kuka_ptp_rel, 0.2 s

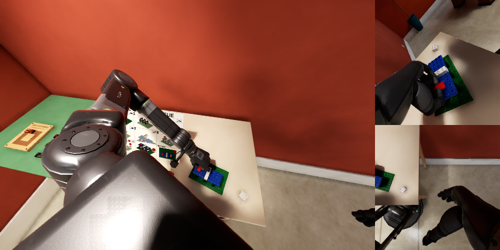R joints 67 79 -65 111 -80 84 -144, 332 -329 309, -57 29 -77, 81 8 -57, 96, tips 15 -12 123, 21 106 124, 4 106 125, -13 107 122, -28 104 102. L joints 71 57 -124 121 37 -18 16, 262 141 75, 2 -3 -100, -26 96 -3, 4, tips 18 -33 107, 19 -59 108, 6 -45 62, -10 -42 56, -22 -42 51. Torso joints 398. Base. Head 40 52. Camera 48 47 723, 47 40 -79, 64 -77 0

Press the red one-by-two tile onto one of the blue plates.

L: PTP_REL {A1 0.67, A2 -0.65, A3 -1.26, A4 -0.92, A5 1.04, A6 1.39, A7 -0.77}
L: GRIP(0.0)
